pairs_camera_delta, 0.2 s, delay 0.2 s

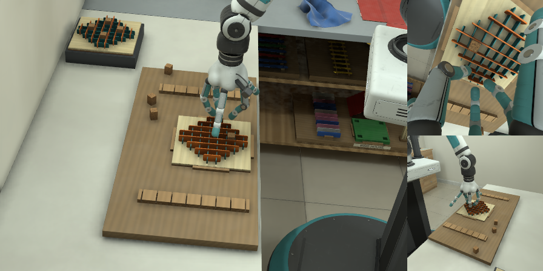R 50 -63 1635, -9 79 60, -87 -36 34, 33, tips 0 -24 147, 111 -36 131, 15 19 147, -14 20 147, -113 -37 129. Camera 1068, 7 -78 -63

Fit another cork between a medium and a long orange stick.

position x=-47 y=-59 z=+66 rotation rx=+0.2 ry=+4.4 rz=+2.9 grip=+1 thumb thumb_x=+0 thumb_y=+0 thumb_z=+0 index index_x=+3 index_y=-1 index_z=-3 middle middle_x=+0 middle_y=+0 middle_z=+0 ring ring_x=+0 ring_y=+0 ring_z=+0 little little_x=+0 little_y=+0 little_z=+0
